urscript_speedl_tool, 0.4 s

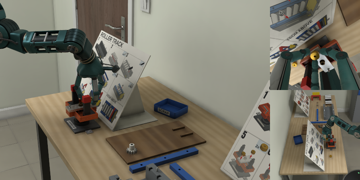R -153 549 1243, -1 100 0, -59 0 -80, 32, tips 0 -24 152, 21 12 152, -21 12 153. Base. Camera 646, 0 38 92, 100 -1 0

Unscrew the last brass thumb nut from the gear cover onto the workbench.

speedl(in_tool([0.000, 0.000, 0.000, 0.00, 0.00, 0.00]), a=5)
rq_move(220)
set_thumb([0.000, 0.018, 0.003])
set_index([-0.012, -0.009, 0.001])
set_middle([0.015, -0.009, 0.001])
set_base([0.000, 0.000, 0.000])
